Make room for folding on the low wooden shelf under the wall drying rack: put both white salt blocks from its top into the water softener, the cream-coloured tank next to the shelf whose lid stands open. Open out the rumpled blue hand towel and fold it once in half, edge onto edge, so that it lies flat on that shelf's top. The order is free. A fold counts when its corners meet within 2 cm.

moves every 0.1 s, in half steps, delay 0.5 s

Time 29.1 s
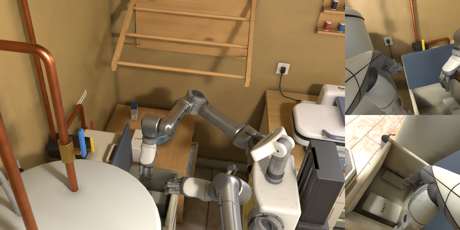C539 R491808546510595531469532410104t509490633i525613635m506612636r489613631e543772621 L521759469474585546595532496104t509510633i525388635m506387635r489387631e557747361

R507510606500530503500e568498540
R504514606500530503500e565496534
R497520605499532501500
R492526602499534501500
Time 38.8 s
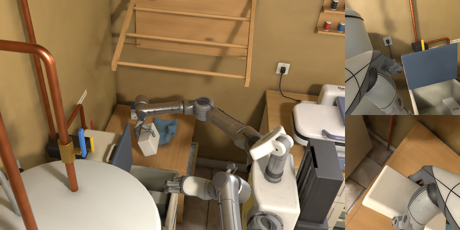C539 R482863650561578488423563513074t513518633i526608636m507608635r489609631e556795634 L521759470474585545595531496104t509510633i525388635m506387635r489387631e558747360

R517442429504468501500t503535491
R518438422504466501500t503535491
R518436419503464503500t503535491
R518434419503464503500t503535491e500470500
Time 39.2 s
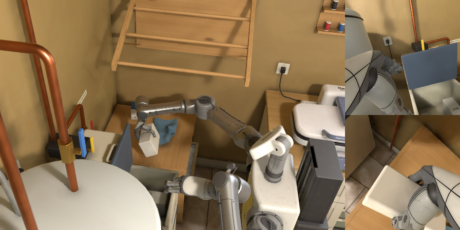C539 R483860645562579495422562506074t513518633i526608636m507608635r489609631e559793636 L521759470474585545595531496104t509510633i525388635m506387635r489387631e558747360

R517434421503464503500t503535491e497470497
R517434421503464503500t503535491e490472493
R518436419504464501500t503535491
R517434418504464501500t503535491
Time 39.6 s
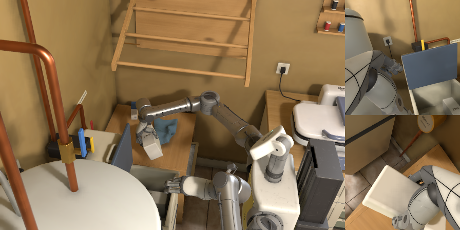C539 R488851630560579511422561487074t513518633i526608636m507608635r489609631e564788639 L521760469474585545595531496104t509510633i525388635m506387635r489387631e558747360

R515430419503464503500t503535491
R517430421503464503500t503535491
R515430419503464503500t503535491
R515428419503464503500t503535491
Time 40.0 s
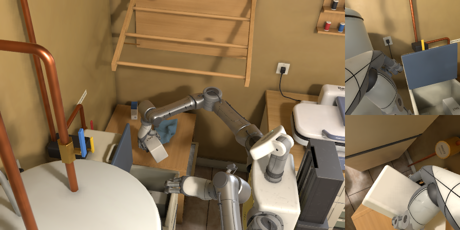C539 R492841614553580529427560467074t513518633i526608636m507608635r489609631e565782639 L521760469474585545595531496104t509510633i525388635m506387635r489387631e557747361

R514426421503464503500t503535491
R513424419503464503500t503535491
R511422421503464503500t503535491e466468472
R510418422503464503500t503535491e466464469
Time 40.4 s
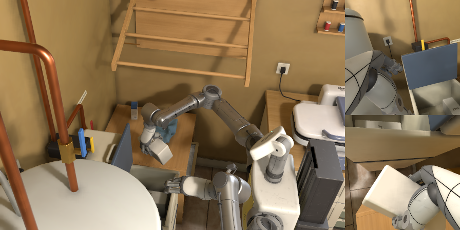C539 R495830599542580543438560449074t513518633i526608636m507608635r489609631e562778637 L521759469474585545595531496104t509510633i525388635m506387635r489387631e557747361

R507412425503464503500t503535491e462462462
R501410425503466500500t503535491e458462455
R491416421503472500500t503535491e452460446
R486432412501480501500t503535491e455446438
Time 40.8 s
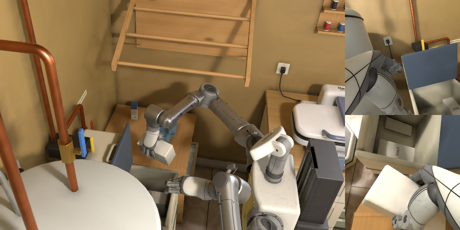C539 R497817583528580554454560435074t513518633i526608636m507608635r490609631e556772632 L521759469474585545595531496104t509510633i525388635m506387635r489387631e557747361

R481456402500490500500t503535491e450456431
R480474395501496499500t503535491e443476424
R480486393499496499500t503535491e442488419
R480486390499496499500t503535491e448494419
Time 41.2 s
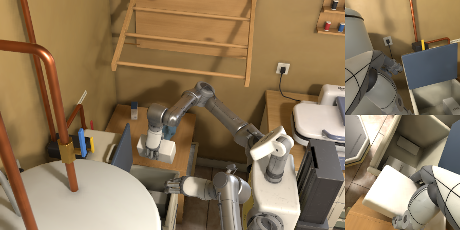C539 R497802568514579560471561426074t513518633i526608636m507608635r490609631e548765623 L521759469474585545595531496104t509510633i525388635m506387635r489387631e557747361

R481484391t503535491e452490412
R481486394500498500500t503535491e456496411
R483498401499498499500t503535491e460502412
R486516412t503535491e467512425
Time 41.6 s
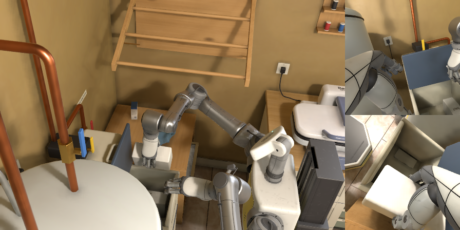C539 R492798547512578561477562425074t513518633i526608636m507608635r489609631e536758607 L521760469474585545595531496104t509510633i525388635m506387635r489387631e557747361

R491542443499498501500t503535491e479526459
R497564477t503535491e484540487
R500574497t503535491e492546508
R501574501t503535491e493546510
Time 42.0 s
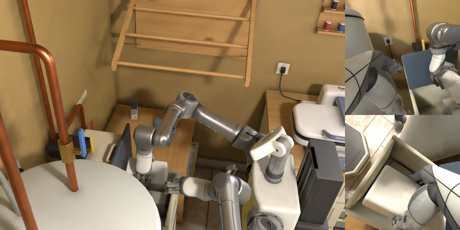C539 R487800525514578561481563425074t513518633i526608636m507608636r489609631e526758588 L521760469474585545595531496104t509510633i525388635m506387635r489387631e557747361

R504574499t503535491e493546507
R504574496t503535491e494546506
R500568494t503535491e493546499
R496564493t503535491e494544497
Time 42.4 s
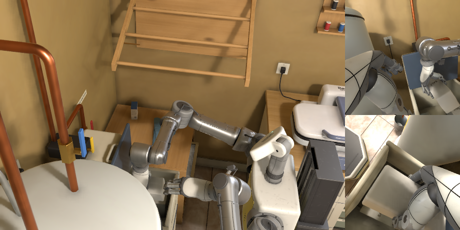C539 R486815517514578561482563424074t513518633i526608636m507608636r489609631e522766583 L521760469474585546595531496104t509510633i525388635m506387635r489387631e557746361

R492558489t503535491e492542486
R489554483t503535491e491546480
R487550482t503535491
R486548483t503535491
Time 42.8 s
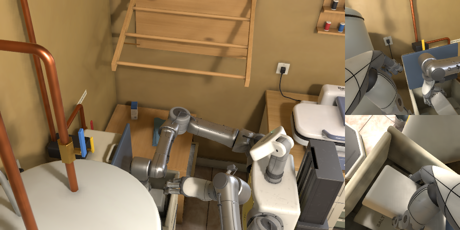C539 R485834517514578561482563424074t513518633i526608636m507608636r489609631e520777584 L521760469474585546595531496104t509510633i525388635m506387635r489387631e557747361

R489544486499500504500t503535491
R494542489496500504500t503535491
R499536493494500506500t503535491
R501530496494498506500t503535491
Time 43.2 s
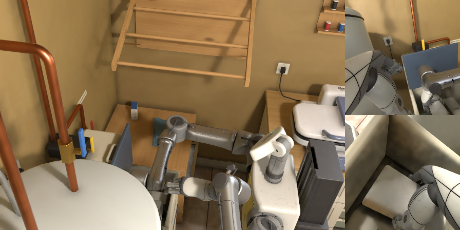C539 R483850514514578561482563424074t513518633i526608636m507608635r489609631e518788580 L521760469474585546595531496104t509510633i525388635m506387635r489387631e557747361

R501520499493498504500t503535491
R503512500493500504500t503535491
R503500508486500506500t503535491
R507494518476500504500t503535491
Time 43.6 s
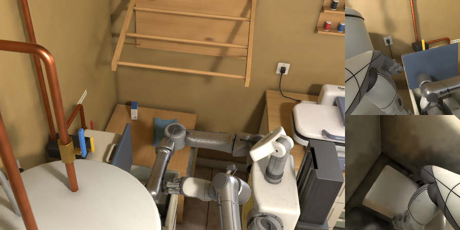C539 R480863512514579560481561423074t513518634i526608636m507608636r489609631e518796578 L521760469474585546595531496104t509510633i525388635m506387635r489387631e557747361

R506494525470500504500t503535491
R506494525473500504500t503535491
R504492516483500503500t503535491
Rt503535491
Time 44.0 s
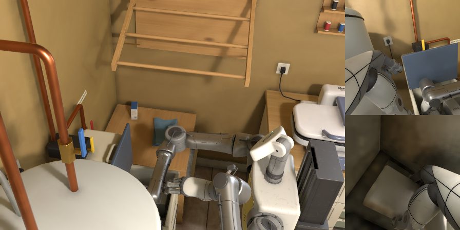C539 R480869513511583554480556419074t513518634i525608636m506608636r489608631e520801582 L521760469474585546595532496104t509510633i525388635m506387635r489387631e557747361

Rt503536491
Rt503536491i498481503
R501502501t502527494i499486502m500491500r500495501
R503504503497500500500t500509499i500496501m500497500r500498500
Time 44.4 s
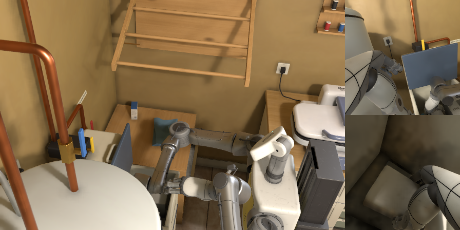C539 R481870517508592538479539410074t513517633i526608636m506608636r489608631e525806596 L521760469474585546595531496104t509510633i525388635m506387635r489387631e557747361

R504504504496500499500t500499500i500502500m500501500r500501500
R503504503496500499500
R503502503496500499500m500502500r500502500
R503502503496500499500t501503500m500502500r500502500
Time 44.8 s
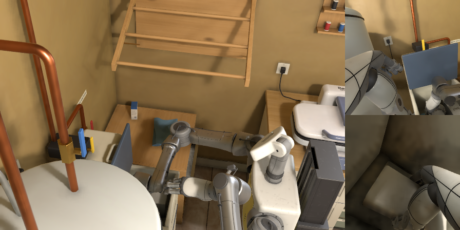C539 R481870517508592538478539410074t513517633i525606637m506607636r489608631e525806596 L521760469474585546595532496104t509510633i525388635m506387635r489387631e557747361

R504498499t500502500m500504500r500504500
R504480496t500499500i500503499r500505500
R504458493t499492501i500505499r500503500e493470496
R504438493t497484500e492456497
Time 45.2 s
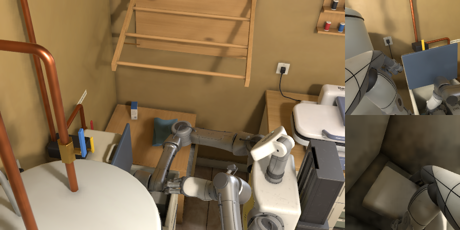C539 R481871519507594534478534409081t512511633i525607637m506608636r489609631e527808599 L521760469474585546595532496104t509510633i525388635m506387635r489387631e557747361

R504428499t497482499i500504499
R506414511
R509402523i500501500
R513396527t500499500
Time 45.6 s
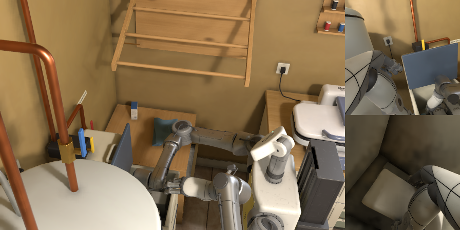C539 R481866518507594532478533408087t511507634i525608636m507612636r489614631e527805599 L521760469474585546595531496104t509510633i525388635m506387635r489387631e557747361

R516396527
R518396527
R518398530
R520402537499504499500t500501500e521440524
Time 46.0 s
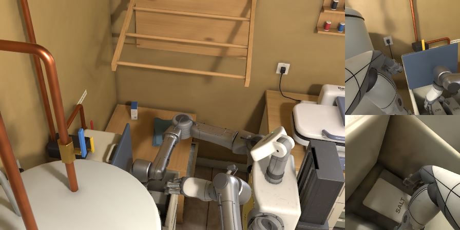C539 R482848520507594533478533408104t509489633i525612635m507612636r489614631e527794601 L521760469474585546595531496104t509510633i525388635m506387635r489387631e557747361

R523408545497508500500
R524424566497516503500
R523446585497524503500
R521472598494530503500
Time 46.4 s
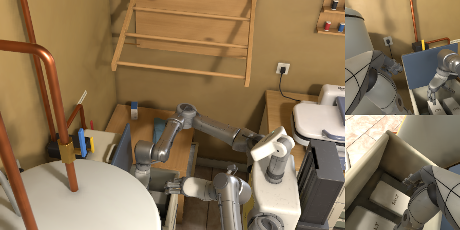C539 R485826526507594533478533408104t509489633i525612635m507612636r489614631e530782606 L521760469474585546595532496104t509510633i525388635m506387635r489387631e557747361

R520492602493532504500
R517504602492534506500
R516508600492536506500
R516510600493536504500e592498561
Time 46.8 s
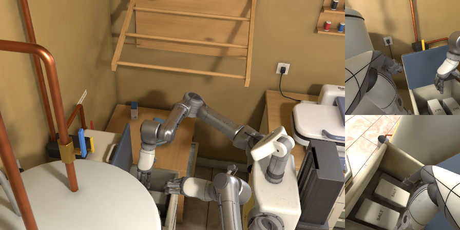C539 R490810539509595529467531411104t509490633i525612635m507612636r489614631e540772618 L521760469474585546595532496104t509510633i525388635m506387635r489387631e557747361

R517510599494534506500e591496551
R517512596494534506500
R517514593494536506500
R516514589496536504500
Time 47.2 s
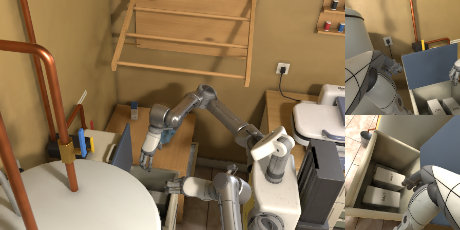C539 R493810561511597520444523420104t509490633i525612635m507612636r489614631e558774634 L521759469474585546595532496104t509510633i525388635m506387635r489387631e557747360

R514514588497536506500
R514516585499536504500
R514518582499536504500
R511520579500536506500
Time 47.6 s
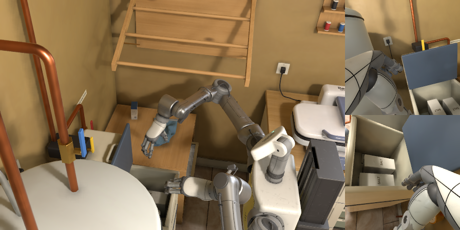C539 R497813581511599512424516437104t509490633i525612635m507612636r489614631e579773644 L521759469474585546595532496104t509510633i525388635m506387635r489387631e557747361

R513520578500536506500
R514520576501536504500
R513520575501536504500
R511522574501536504500
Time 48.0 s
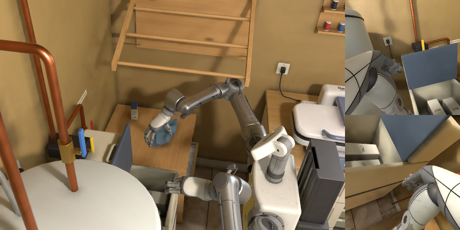C539 R499817600511599507409512460104t509490633i525612635m507612636r489614631e594772648 L521759469474585546595532496104t509510633i525388635m506387635r489387631e557747361

R511524571501536501500
R511524568503536503500
R510524566503536503500
R510526566503536503500
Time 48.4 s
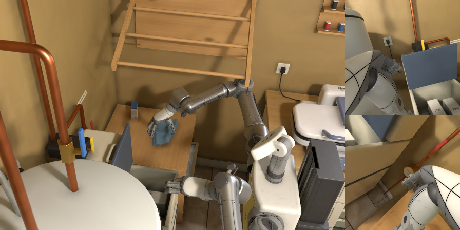C539 R502822617509600504401509486104t509490633i525612635m507612636r489614631e606770649 L521759469474585546595532496104t509510633i525388635m506387635r489387631e557747361

R509526565503536503500
R509526562503536503500
R510528561501536501500
R509530559501536501500
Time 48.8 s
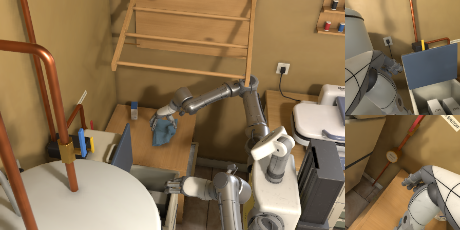C539 R504827632508600502401507514104t509490633i525612635m507612636r489614631e612769649 L521759469474585546595532496104t509510633i525388635m506387635r489387631e557747361

R507532558503538503500e492510503
R507532558503538503500e489510503
R509532557501536501500
R507534555501536501500
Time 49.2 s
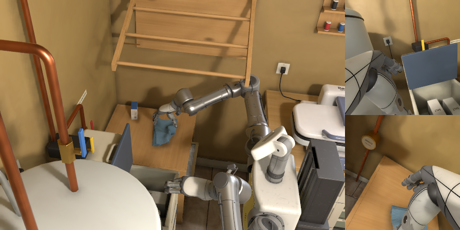C539 R505834647507600501409506540104t509490633i525612635m507612636r489614631e613770649 L521759469474585546595532496104t509510633i525388635m506387635r489387631e557747361

R507536552501536501500
R507536552501536501500
R506536551501536501500
R506538551501536501500
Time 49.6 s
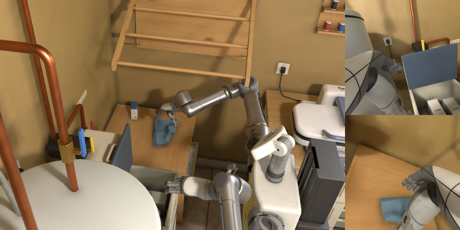C539 R507841660506600500424504564104t509490633i525612635m507612636r489614631e612772650 L521759469474585546595532496104t509510633i525388635m506387635r489387631e557747361

R504538549501536501500
R506540548501536501500
R506540548501536501500
R504540547501536501500
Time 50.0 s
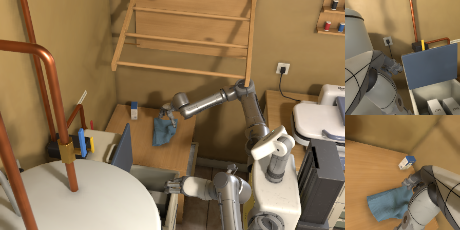C539 R508850672505600498444504583104t509490633i525612635m507612636r489614631e608778651 L521759469474585545595532496104t509510633i525388635m506387635r489387631e557747361

R503540545500536503500
R504540544500534503500
R506536540501532501500e465528496
R504528530501526501500
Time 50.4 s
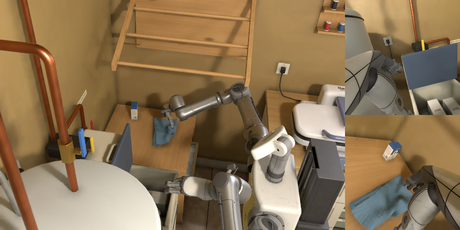C539 R509859683503600497469504595104t509490633i525612635m507612636r489614631e603785651 L521759469474585545595532496104t509510633i525388635m506387635r489387631e557747361

R501516518501518501500
R501508510
hold
hold
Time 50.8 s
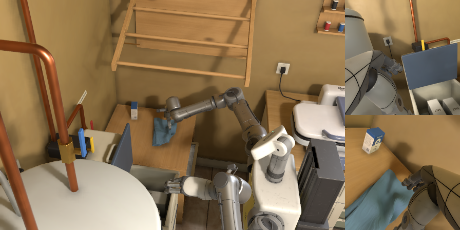C539 R509868693501600496495504600104t509490633i525612635m507612636r489614631e596792650 L521759469474585545595532496104t509510633i525388635m506387635r489387631e557747361

hold
hold
R490502501503500508500
R479508504503500517500
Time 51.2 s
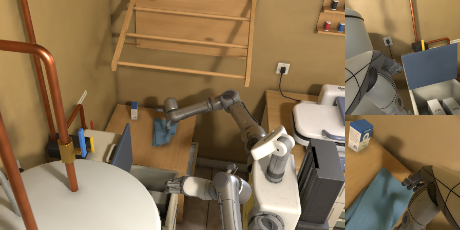C539 R509871696500600496503504600104t509490633i525612635m507612636r489614631e593794650 L521759469474585545595532496104t509510633i525388635m506387635r489387631e557747361

R467514507504498524500
R458520509507496530500
R458530509506496531500
R462536507504498530500
R475540506504500521500
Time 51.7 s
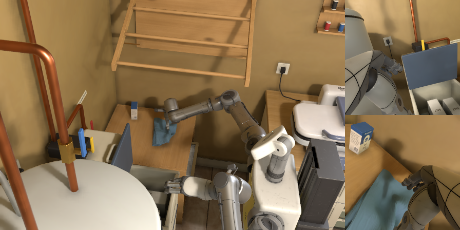C539 R507872696494600497503503600104t509490633i525612635m507612636r489614631e593795650 L521759469474585545595532496104t509510633i525388635m506387635r489387631e557747361

R487540501
R496536499501500504500
R501532499
R501530499
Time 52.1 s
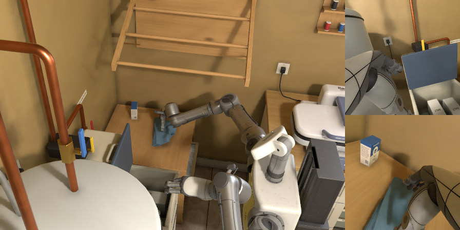C539 R497878699474596501500499600104t509490633i525612635m507612636r489614631e593802649 L521759469474585545595532496104t509510633i525388635m506387635r489387631e557747361

R501526499
R501516499
R500504497m500501500
hold
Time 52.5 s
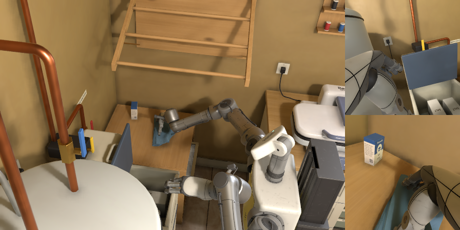C539 R495887699469595502500498600104t509490633i525612635m507612636r489614631e591809648 L521759469474585545595532496104t509510633i525388635m506387635r489387631e557747361

hold
hold
R497502480t500501500
R493502462501502501500e497498500
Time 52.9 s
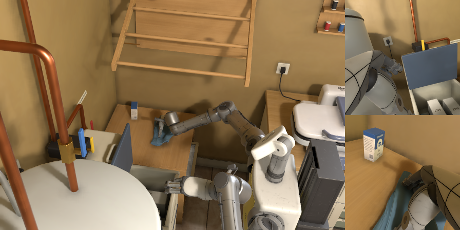C539 R495890699469595502500498600104t509489633i525612635m507612635r489614631e591811647 L521759469474585546595532496104t509510633i525388635m506387635r489387631e557747361

R490502451
R489500449500502500500
R490502448500504500500
R490502448t500500499
R490500448500502500500t500502500m499498500
R489500449499504501500
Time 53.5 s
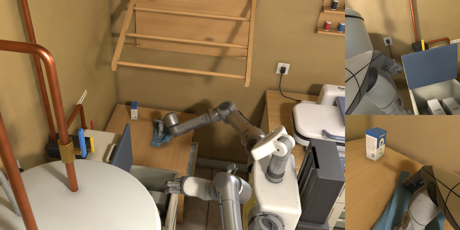C539 R494890694468595502501498600104t509492633i525612635m507614635r489614631e591811648 L521759469474585545595532496104t509510633i525388635m506387635r489387631e557747361

R486500449t500502501
R483500452500502500500m500498500e479506493
R474500458500502500500t500499500
R467500465500502500500t500499500
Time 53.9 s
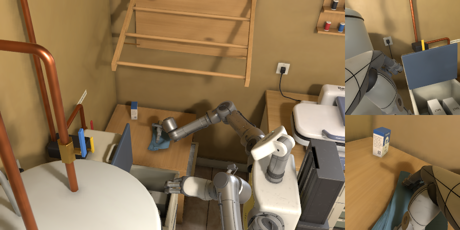C539 R492890684468595503503498600104t509493633i525612635m507614635r489614631e590812647 L521759469474585545595532496104t509510633i525388635m506387635r489387631e557747361

R462500473500504500500m500498500
R458500480
R455500489500502503500
R456500496
